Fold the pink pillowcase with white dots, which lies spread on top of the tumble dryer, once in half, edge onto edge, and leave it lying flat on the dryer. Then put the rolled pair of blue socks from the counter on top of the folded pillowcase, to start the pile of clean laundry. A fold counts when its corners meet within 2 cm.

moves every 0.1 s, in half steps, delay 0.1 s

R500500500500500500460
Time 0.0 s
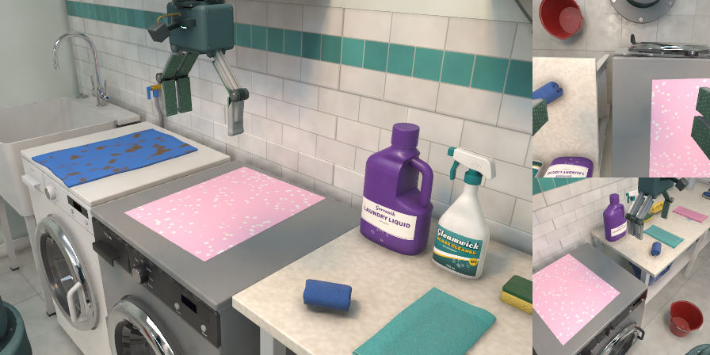C524 R475570467500600500432500573164e329467402

R495510512500490500460
R488528531500476500460
R483542547500468502500
R479548553502466502460
R479552557502466502460
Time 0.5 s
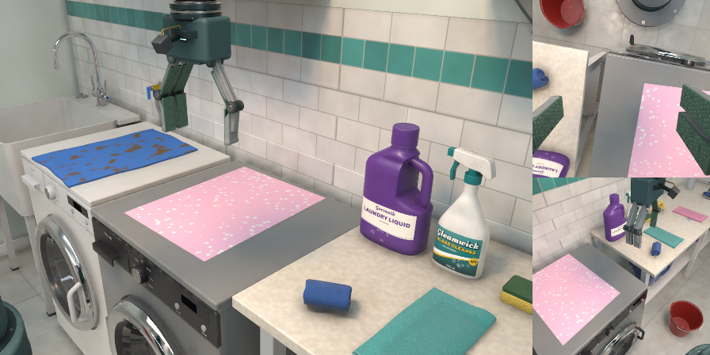C524 R471579476500600499417501556124e334466401

R477554557502466502460
R479556557502466502460
R477556553504466502469
R481558553504466504500
R479560551502466504500
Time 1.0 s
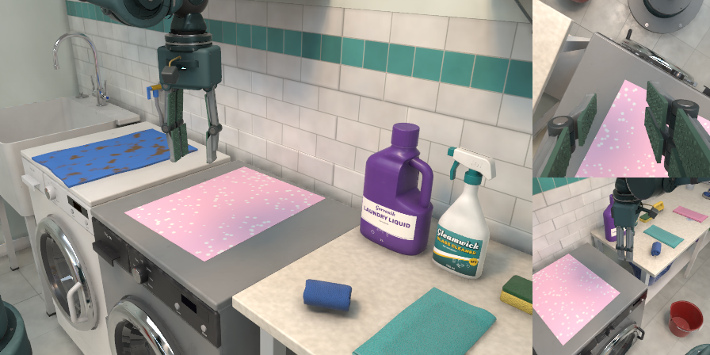C524 R465595491499600498403500526060e344464403

R481560553502466504500
R481562551504464504500
R483564547504464502500
R483564545502466502500
R485566543502466504500
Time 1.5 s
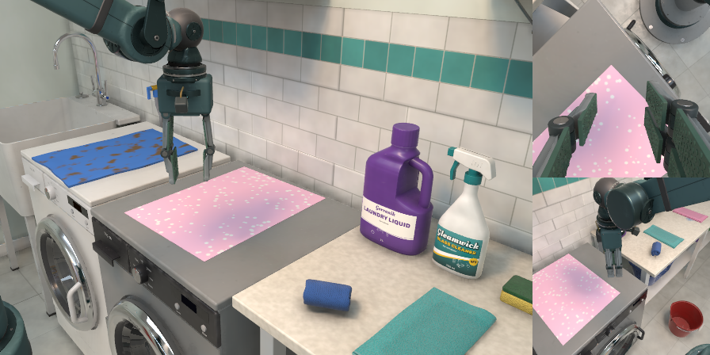C524 R459613505499600498400499492060e358462412

R486570541502466504500
R486570537502466502500
R486572535502466502500
R488574529502466504500
R492574527502466504500
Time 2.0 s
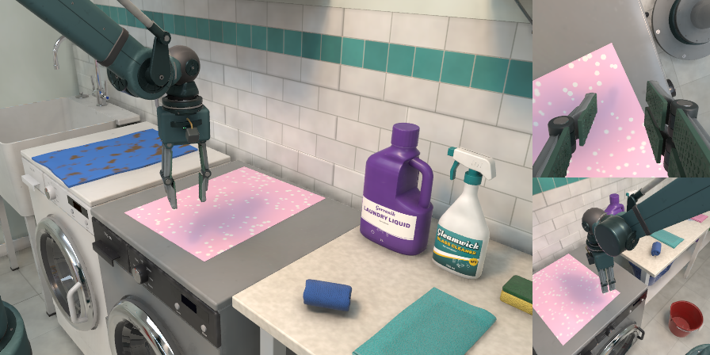C524 R455633515498600497409497459060e373462427

R493570520502466502500
R495564512502466502500
R496554506500466502500
R498546504500466502500
R500530504500476502500
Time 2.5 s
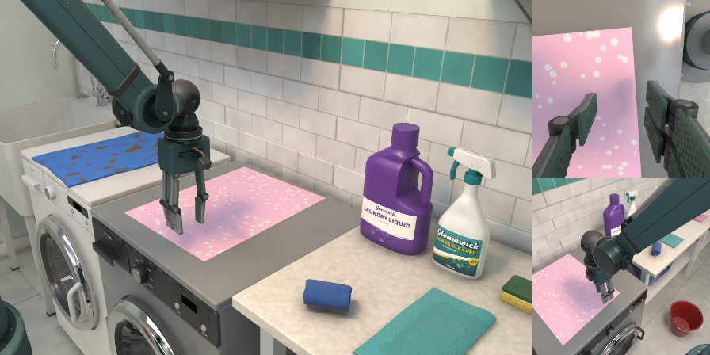C524 R454651519498600497428497431060e385465441

R500510502500490502500
hold
R500498498
hold
R502510498
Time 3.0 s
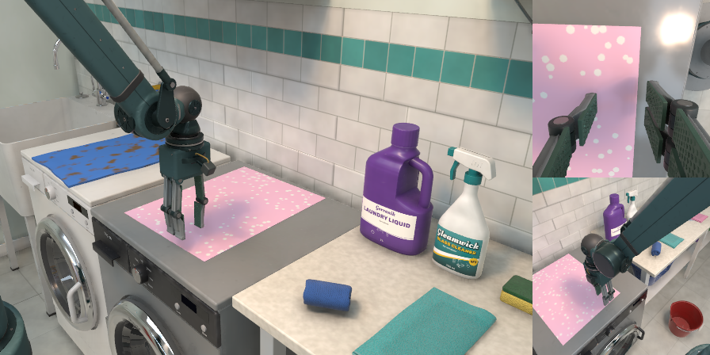C524 R454652519497600497431496428060e386466442

R504526496
R504534496
R502532498
R500524498
R500516500
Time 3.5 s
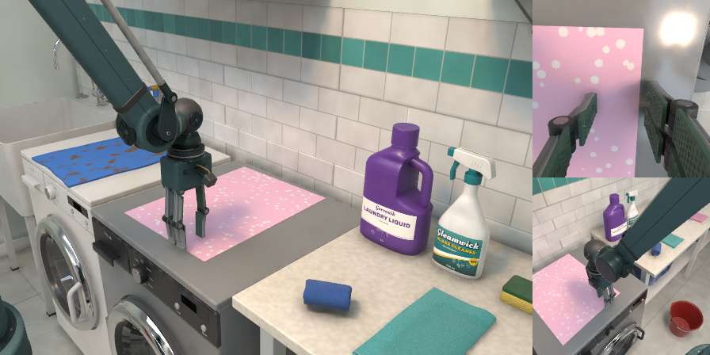C524 R454660518497600498431497428060e392468448

R500512500
R500510500
hold
R500508500
hold
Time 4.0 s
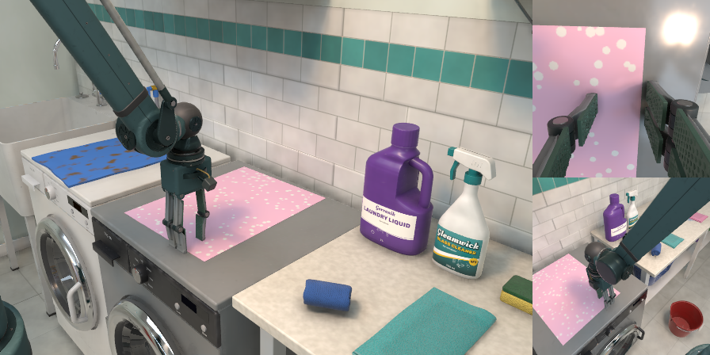C524 R455661518498600498431498428061e392468449

R498508498
R498508498
R493506490
R487506477498502502500
R478506465
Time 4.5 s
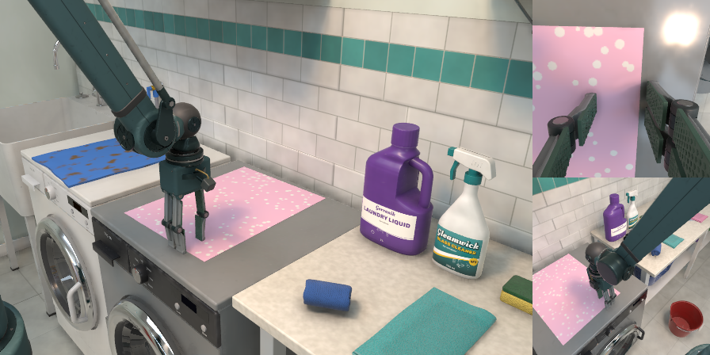C524 R453661516498600499430498428061e391467447

R476504461496504502500
R476504459496504502500
R476504459
R476504459498502502500
R476504461496504502500
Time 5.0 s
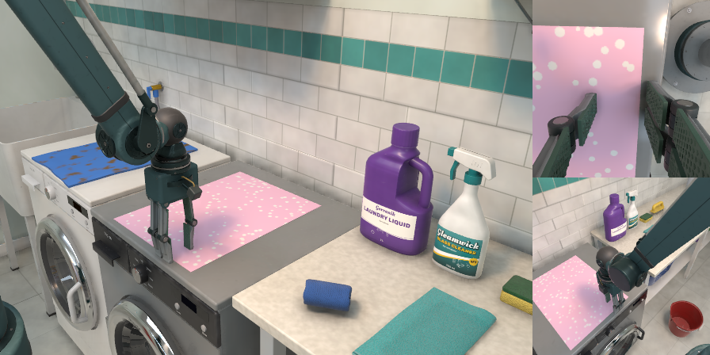C524 R447661505499600499429498430061e386465440

R476504461
R478504465498502502500
R482504473498502502500
hold
R500504498
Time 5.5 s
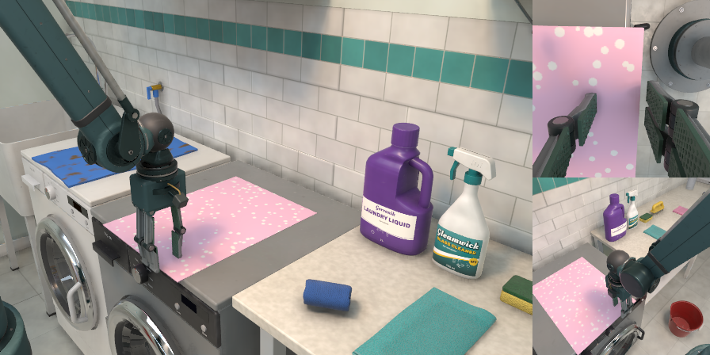C524 R442661498499600499427498432061e382464436

hold
hold
R498504498504500496500
R494504494511500487500
R494506492519500479500
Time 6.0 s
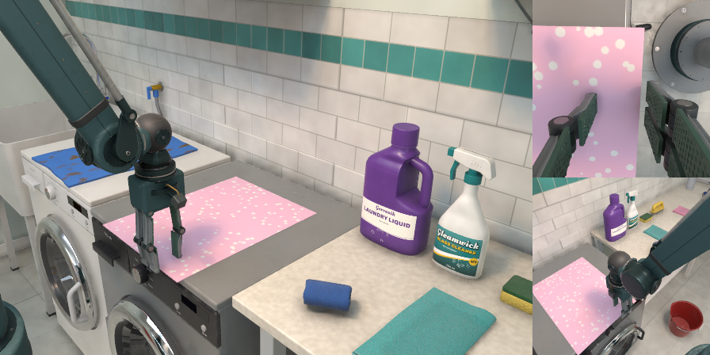C524 R441662497503600503427504431060e379464433

R496508494525500475500
R498508498525500475500
R500508502523500475500
R504504506515500481500
R508498508
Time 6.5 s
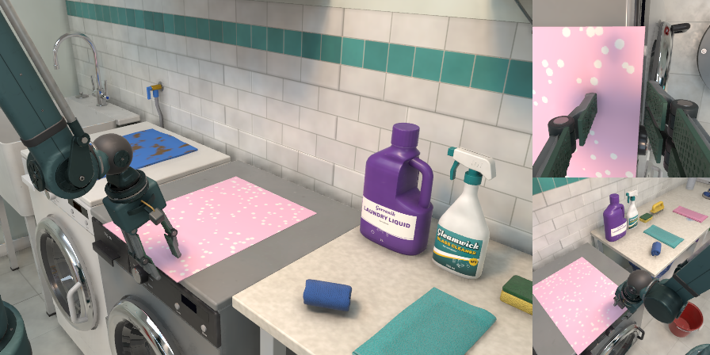C524 R441664497525594523432534435060e375463430

R513488509500500502500
R513480509494500508500
R511474509491500511500
R513470511489500513500
R508476508490500509500
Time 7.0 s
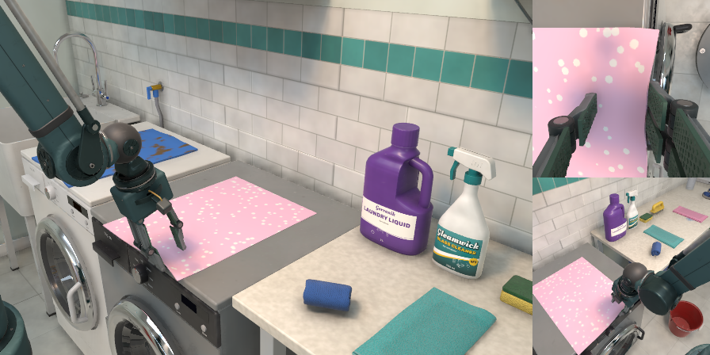C524 R445658500517597517429524433060e371462425

hold
R500500500
hold
hold
hold
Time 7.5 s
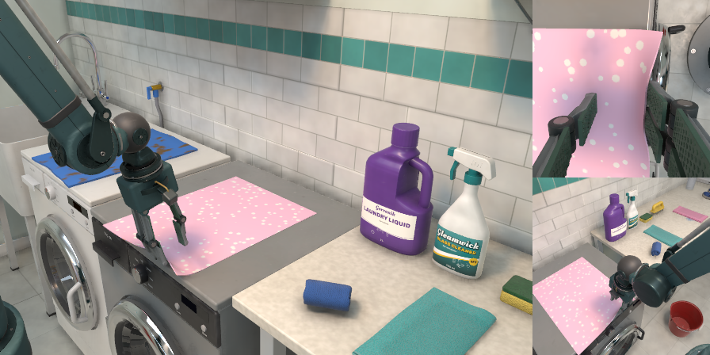C524 R445657500517597515429522433060e370462424

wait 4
R500500500500500500460
R500500500500500500460
R500500500500500500460
hold
R500500500500500500460
R500500500500500500472
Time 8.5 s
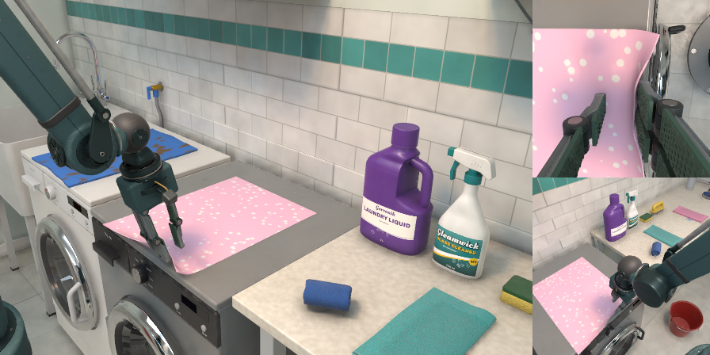C524 R445657500517597515429522433017e370462424

hold
hold
hold
hold
hold
R488470507498500502500
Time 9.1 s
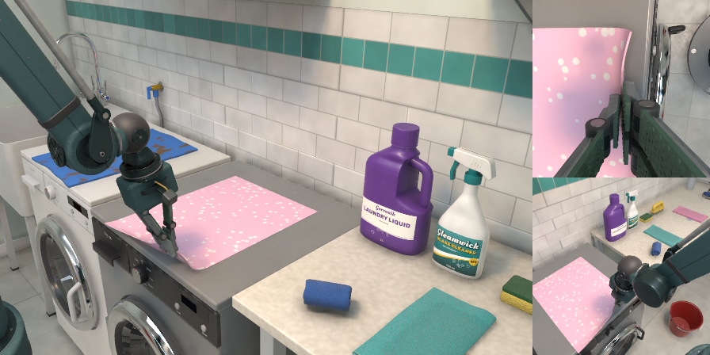C524 R445657500517597515429523433001e370462424

R479438513496500504500
R477416517498500504500
R484408527500500504500
R494406534
R512410541506500496500
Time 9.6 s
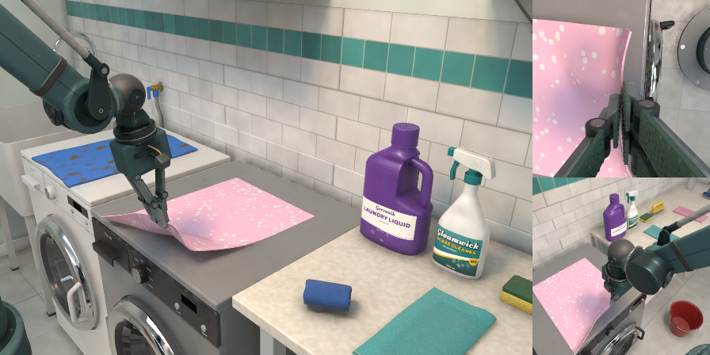C524 R441634506513599511428517433001e353463404

R529414546510498493500
R543422554513498489500
R556438561513500487500
R564452566513500487500
R572472572513500487500
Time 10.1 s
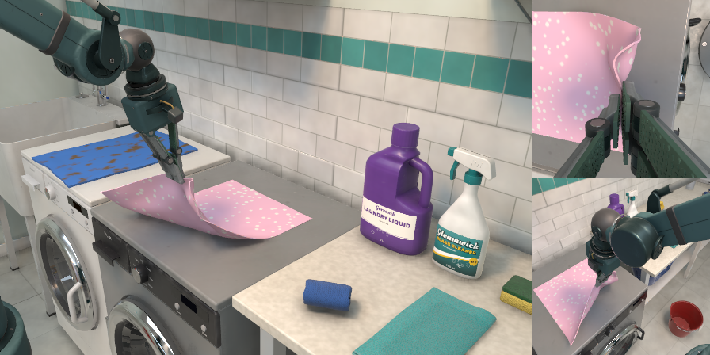C524 R453614522520596519430528434001e350464401

R574492572511500487500
R574518572509500489500
R572534570
R568546566
R566552562
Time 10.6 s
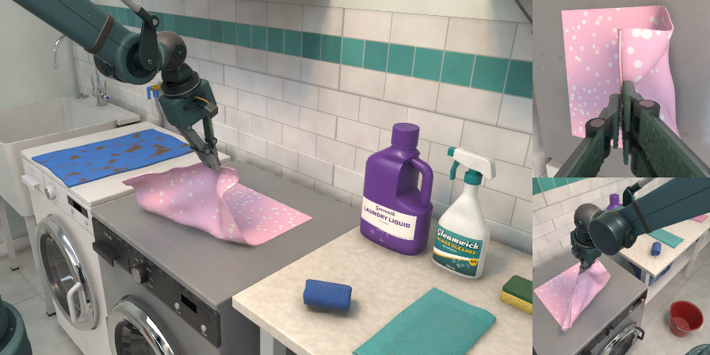C524 R472620541526594524432535436001e369462423

R566558560500500500500
R564560558496500504500
R561558554492500506500
R561556552490500509500
R561552548489500513500
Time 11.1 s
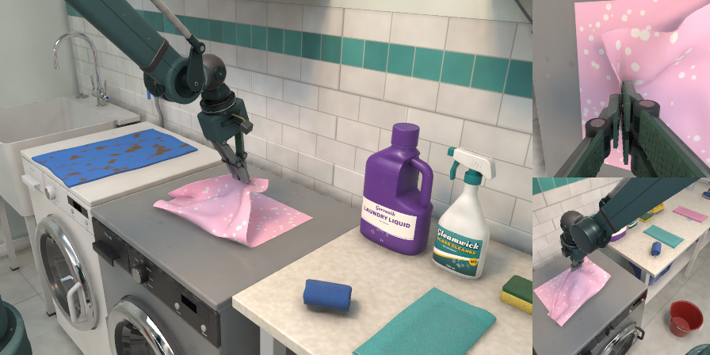C524 R490636557521596520431529434001e393468450

R561546546485500517500
R562542540483500519500
R564540534481500519500
R564536524479500521500
R565536514477500523500
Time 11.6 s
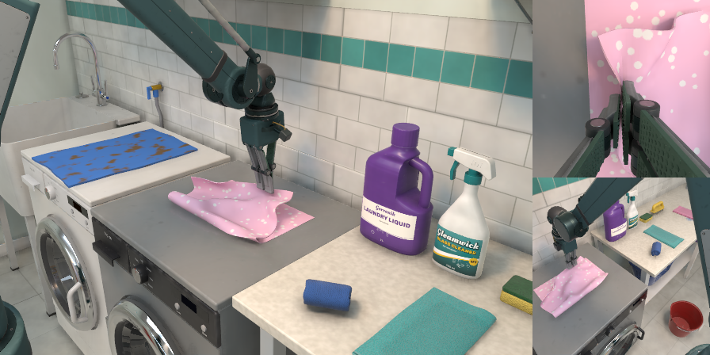C524 R507648567502600502428503431001e417483473

R562534506479500523500
R554530499483500519500
R538520496487500511500
R518510497
R502502500498500498500
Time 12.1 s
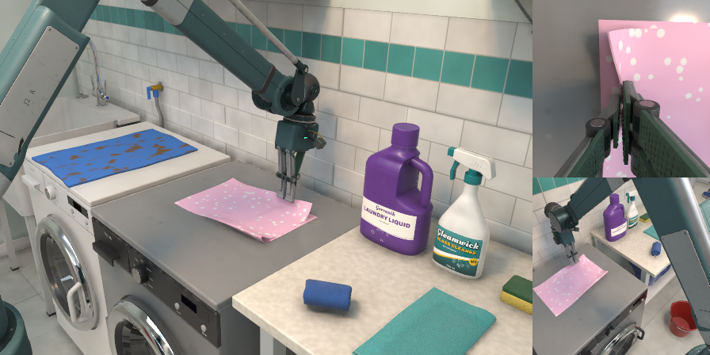C524 R520655568487598488429482432001e433497484

R498498500
R500500500500500500500
hold
R500500500
hold
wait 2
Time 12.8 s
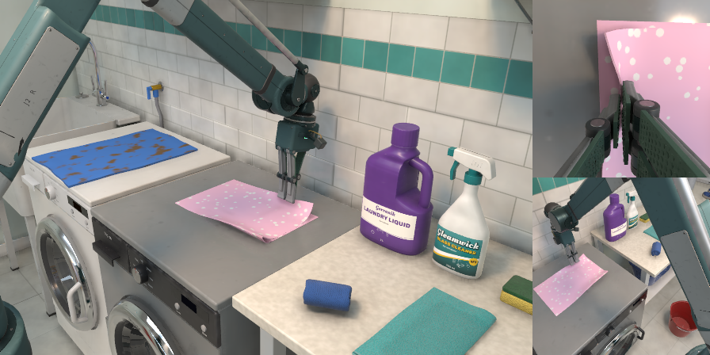C524 R520655568487598488428483432001e433497484

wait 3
R499500490
R499500482
hold
R500500496
R500500500
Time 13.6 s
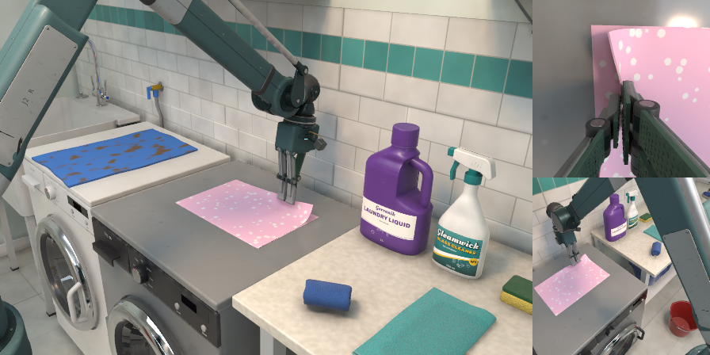C524 R520655565487599488428483432001e433496483

hold
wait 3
R500500500500500500540
R500500500500500500540
R500500500500500500540
R500500500500500500540
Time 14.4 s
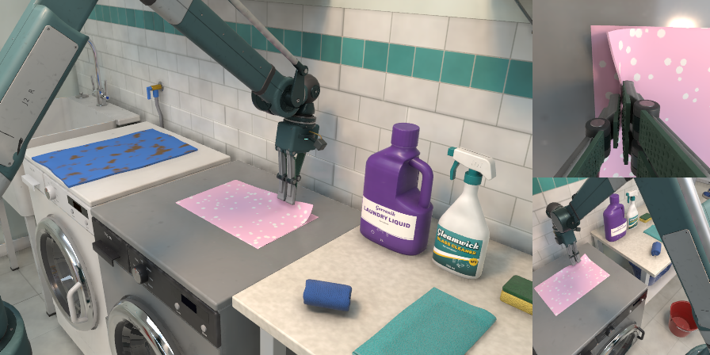C524 R520655565487598488428483432009e433496483

R500500500500500500540
R500500500500500500532
hold
hold
hold
